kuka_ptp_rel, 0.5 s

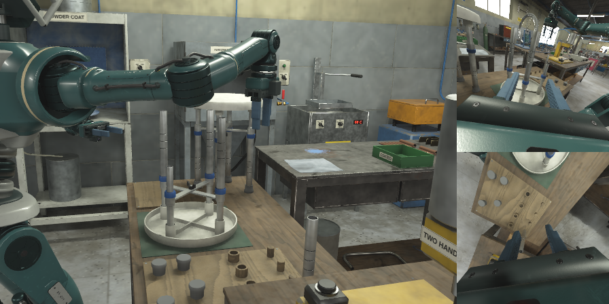R joints 105 75 -88 80 -89 107 -91, 434 -514 414, 0 0 -100, 99 12 0, 51. L joints 69 59 -102 91 12 54 -128, 458 143 292, 12 -99 0, -99 -12 0, 56. Torso joints 444. Base. Camera -476 -1082 607, 78 58 -25, 60 -80 2

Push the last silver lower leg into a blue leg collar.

R: PTP_REL {A1 -4.59, A2 7.39, A3 -0.66, A4 -7.19, A5 -3.04, A6 -5.38, A7 -14.96}
